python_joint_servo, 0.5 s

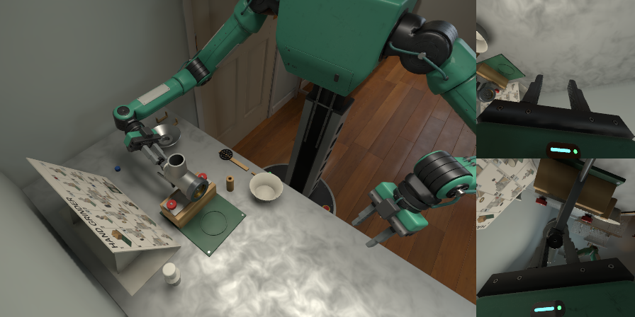R joints 21 34 -12 75 112 -82 63, 608 -268 162, 13 97 -23, -87 0 -50, 26. L joints 6 64 -5 129 66 -80 6, 482 354 263, 40 -22 -89, 53 85 2, 46. Torso joints 820. Base. Camera 889 285 864, -50 -39 -77, -63 77 2
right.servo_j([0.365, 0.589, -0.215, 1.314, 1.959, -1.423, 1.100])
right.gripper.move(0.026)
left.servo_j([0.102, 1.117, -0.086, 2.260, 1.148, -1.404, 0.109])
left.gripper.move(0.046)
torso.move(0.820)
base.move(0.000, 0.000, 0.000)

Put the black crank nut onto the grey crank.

right.servo_j([0.363, 0.582, -0.219, 1.327, 1.952, -1.412, 1.109])
right.gripper.move(0.000)
